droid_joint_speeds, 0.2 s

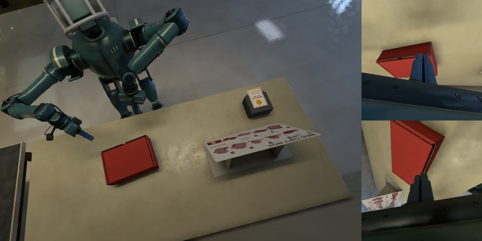R joints 91 59 -70 114 -90 76 -69, 487 -186 199, 44 36 -82, -68 -47 -57, 2. L joints 134 30 -116 114 -72 59 48, 433 57 183, 33 -19 -93, 50 87 0, 2. Torso joints 300. Base. Camera 878 207 962, -37 5 -93, 35 93 -10

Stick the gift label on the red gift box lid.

[0.01, 0.00, 0.00, 0.02, 0.00, 0.01, 0.03, 0.94, 0.02, 0.02, 0.00, 0.03, 0.00, 0.00, 0.01, 0.95, 0.000, -0.009, 0.005, 0.00]
